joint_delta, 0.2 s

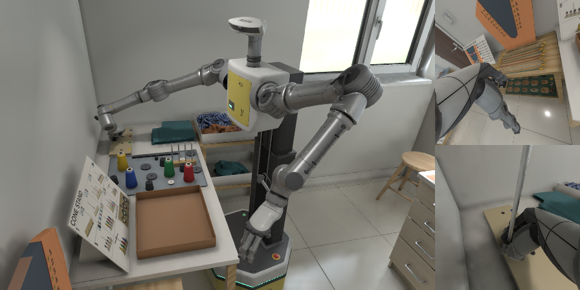R joints 55 45 -61 28 -139 86 -23, 652 -624 39, 26 -39 -88, -84 -54 -1, 15, tips 16 36 133, 26 62 135, 8 71 136, -11 46 61. L joints 35 122 -78 111 -113 15 -124, 379 617 214, 0 0 -100, -92 -40 0, 104, tips 9 10 133, 25 -112 135, 6 -113 135, -11 -113 131. Torso joints 770. Base. Camera 783 1188 948, -37 -79 -49, -91 41 2

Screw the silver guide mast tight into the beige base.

R498503499511503509508485t503535483i496486494m498478490r500500501 L499500500499502498498500 B500500500
